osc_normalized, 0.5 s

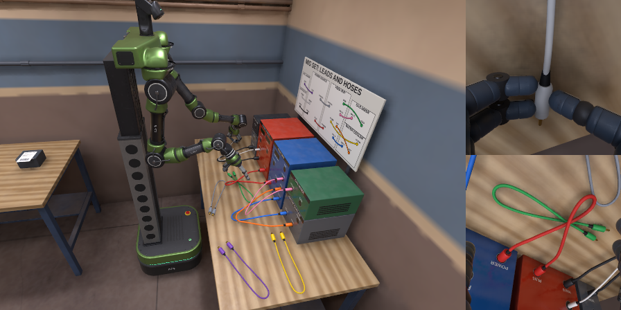R 437 -280 200, 22 22 -95, -71 70 0, 126, tips 0 -75 146, 12 74 147, -12 74 147. L 570 342 19, 10 11 -99, -76 65 0, 9, tips 0 13 128, 12 -13 130, -12 -13 130. Base. Camera 155 -1332 1061, 20 80 -56, 98 -21 4

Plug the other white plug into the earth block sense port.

[0.000, 0.000, 0.000, 0.000, 0.000, 0.000, -1.00, 0.000, 0.000, 0.000, 0.000, 0.000, 0.000, 0.000, 0.000, 0.000, 0.038, -0.231, 0.230, 0.023, -0.058, -0.340, 1.00, 0.000, 0.000, 0.000, 0.000, 0.003, -0.007, 0.000, 0.000, 0.000, 0.000, 0.000, 0.000]
